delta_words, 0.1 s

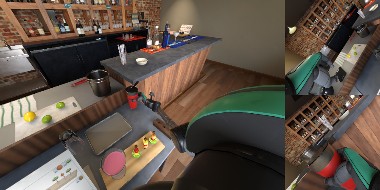R -88 532 624, -99 12 7, 8 0 100, 74, tips 17 4 124, 20 94 125, 4 92 126, -13 91 122, -28 89 109. L -529 68 -73, -29 93 22, 31 31 -90, 14, tips 15 -26 124, 15 -67 125, 7 -43 74, -10 -40 66, -22 -39 60. Base. Head -36 39. Camera 648, 0 64 77, 100 0 0

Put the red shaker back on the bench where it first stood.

R down 9 away 1 tipaway 0 close 15t502540493i500481501m500487499r500497500l501499500 L right 0t500500500i500500500m500500500l500500499 B500500500 E501500
